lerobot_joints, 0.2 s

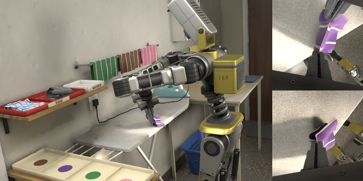R joints 87 7 -104 70 108 -86 -76, 426 0 955, -32 -2 -95, -65 -72 23, 3. L joints 83 42 -101 120 79 -61 40, 358 66 953, 3 -32 -95, -63 -74 23, 3. Torso joints 487. Base. Camera -519 1482 1513, 55 -80 -24, -84 -54 -10
{"right_j1.pos": 87.2, "right_j2.pos": 6.5, "right_j3.pos": -103.5, "right_j4.pos": 69.5, "right_j5.pos": 108.2, "right_j6.pos": -85.7, "right_j7.pos": -75.7, "right_grip.pos": 3, "left_j1.pos": 82.8, "left_j2.pos": 42.1, "left_j3.pos": -100.7, "left_j4.pos": 120.0, "left_j5.pos": 79.4, "left_j6.pos": -60.6, "left_j7.pos": 40.1, "left_grip.pos": 3, "t1.pos": 487.1, "forward.pos": 0.0, "left.pos": 0.0, "turn_left.pos": 0.0}

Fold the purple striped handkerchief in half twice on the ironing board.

{"right_j1.pos": 85.2, "right_j2.pos": 2.6, "right_j3.pos": -103.8, "right_j4.pos": 62.5, "right_j5.pos": 107.7, "right_j6.pos": -86.6, "right_j7.pos": -78.5, "right_grip.pos": 5, "left_j1.pos": 81.1, "left_j2.pos": 43.2, "left_j3.pos": -101.1, "left_j4.pos": 117.2, "left_j5.pos": 80.0, "left_j6.pos": -58.8, "left_j7.pos": 35.9, "left_grip.pos": 0, "t1.pos": 487.1, "forward.pos": 0.2, "left.pos": 0.0, "turn_left.pos": 0.0}
